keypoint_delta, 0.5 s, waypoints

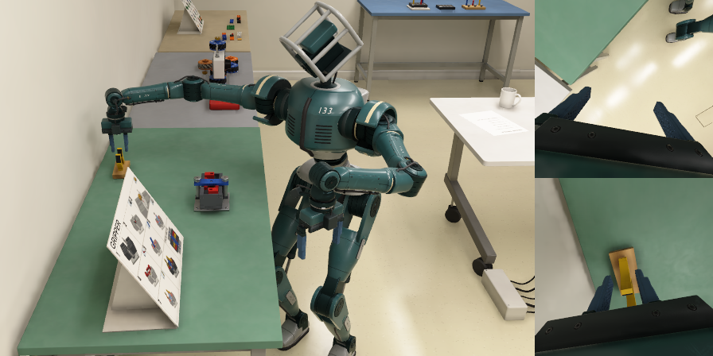R -564 955 2055, 0 100 0, 99 0 13, 40. L 148 871 1274, 0 100 0, 80 0 60, 110. Base. Camera 1046, 1 46 89, 100 -1 0

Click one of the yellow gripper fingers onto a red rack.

R500541501499500500500500499 L500500500 B500500500
